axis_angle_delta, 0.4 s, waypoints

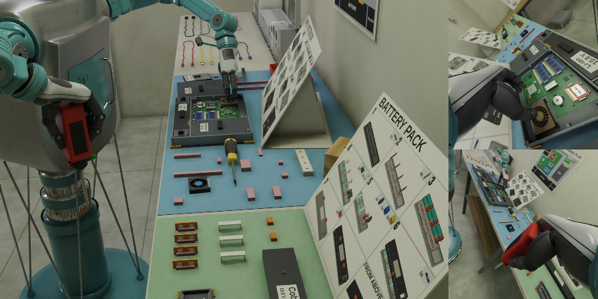R 335 -395 239, -2 15 -99, 62 78 10, 35, tips 14 13 124, 19 63 125, 4 63 125. L 441 301 63, 0 1 -100, -40 91 0, 55, tips 15 -12 124, 21 -82 126, 4 -82 125. Base. Camera 818 -1144 624, -24 86 -45, 97 24 -5

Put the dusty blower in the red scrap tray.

right position: 0.0 0.0 0.1; rotation: -0.95 0.31 0.03 0.1; gripper: 2.0; thumb: 0.3 4.4 -1.4; index: 0.1 -2.8 -1.3; middle: 0.1 -1.5 -0.7
left position: -0.4 1.3 0.8; rotation: -0.01 0.00 -1.00 35.1; gripper: 5.6; thumb: 0.0 0.1 0.0; index: 0.0 0.1 0.0; middle: 0.0 0.0 0.0
base: 0.0 0.0 0.0
